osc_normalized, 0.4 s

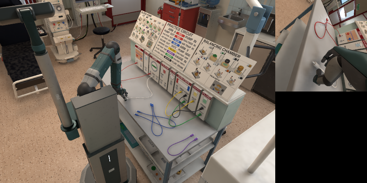R 252 -380 866, -23 -34 -91, 83 -55 0, 16, tips 17 25 106, 17 69 108, 6 43 75. Base. Camera -853 194 1978, 65 -41 -64, -53 -85 0

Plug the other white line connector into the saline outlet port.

[0.008, 0.008, -0.106, 0.002, -0.002, 0.003, 0.67, 0.000, 0.000, 0.000, 0.000, 0.000, 0.000, 0.000, 0.000, 0.000, 0.000, 0.000, 0.000]
